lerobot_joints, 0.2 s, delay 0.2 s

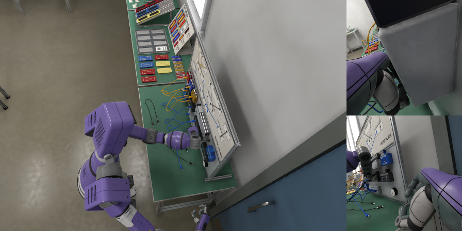R joints 59 46 -80 37 1 77 102, 475 -264 120, -10 86 -50, 80 37 47, 12, tips 18 28 106, 18 66 108, 6 43 74, -10 40 66. L joints 54 0 -25 66 -30 -105 107, 580 203 148, 29 12 -95, 4 -99 -11, 0, tips 15 -37 105, 19 -57 107, 6 -45 63, -10 -43 56. Torso joints 526. Base. Camera 167 -446 1576, 17 50 -85, 98 -19 8
{"right_j1.pos": 58.6, "right_j2.pos": 46.1, "right_j3.pos": -79.6, "right_j4.pos": 36.6, "right_j5.pos": 0.9, "right_j6.pos": 76.5, "right_j7.pos": 102.4, "right_grip.pos": 12, "right_thumb_x.pos": 17.6, "right_thumb_y.pos": 28.0, "right_thumb_z.pos": 106.1, "right_index_x.pos": 17.7, "right_index_y.pos": 66.2, "right_index_z.pos": 107.8, "right_middle_x.pos": 6.5, "right_middle_y.pos": 43.3, "right_middle_z.pos": 73.8, "right_ring_x.pos": -10.0, "right_ring_y.pos": 39.9, "right_ring_z.pos": 66.1, "left_j1.pos": 53.8, "left_j2.pos": 0.3, "left_j3.pos": -25.1, "left_j4.pos": 65.6, "left_j5.pos": -30.2, "left_j6.pos": -105.4, "left_j7.pos": 107.2, "left_grip.pos": 0, "left_thumb_x.pos": 15.4, "left_thumb_y.pos": -37.1, "left_thumb_z.pos": 105.1, "left_index_x.pos": 18.6, "left_index_y.pos": -56.7, "left_index_z.pos": 107.3, "left_middle_x.pos": 6.2, "left_middle_y.pos": -45.2, "left_middle_z.pos": 62.6, "left_ring_x.pos": -10.0, "left_ring_y.pos": -43.0, "left_ring_z.pos": 55.7, "t1.pos": 525.7, "forward.pos": 0.0, "left.pos": 0.0, "turn_left.pos": 0.0}

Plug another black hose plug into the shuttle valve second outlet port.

{"right_j1.pos": 58.5, "right_j2.pos": 46.3, "right_j3.pos": -79.6, "right_j4.pos": 37.0, "right_j5.pos": 1.0, "right_j6.pos": 76.4, "right_j7.pos": 102.4, "right_grip.pos": 12, "right_thumb_x.pos": 17.6, "right_thumb_y.pos": 27.9, "right_thumb_z.pos": 106.1, "right_index_x.pos": 17.7, "right_index_y.pos": 66.2, "right_index_z.pos": 107.8, "right_middle_x.pos": 6.5, "right_middle_y.pos": 43.2, "right_middle_z.pos": 73.2, "right_ring_x.pos": -10.0, "right_ring_y.pos": 39.8, "right_ring_z.pos": 65.5, "left_j1.pos": 53.0, "left_j2.pos": 0.5, "left_j3.pos": -25.2, "left_j4.pos": 67.4, "left_j5.pos": -30.3, "left_j6.pos": -106.3, "left_j7.pos": 106.6, "left_grip.pos": 0, "left_thumb_x.pos": 19.3, "left_thumb_y.pos": -51.9, "left_thumb_z.pos": 95.8, "left_index_x.pos": 22.1, "left_index_y.pos": -41.1, "left_index_z.pos": 97.3, "left_middle_x.pos": 6.2, "left_middle_y.pos": -45.2, "left_middle_z.pos": 62.7, "left_ring_x.pos": -10.0, "left_ring_y.pos": -43.8, "left_ring_z.pos": 54.9, "t1.pos": 525.7, "forward.pos": -0.2, "left.pos": 0.0, "turn_left.pos": 0.0}
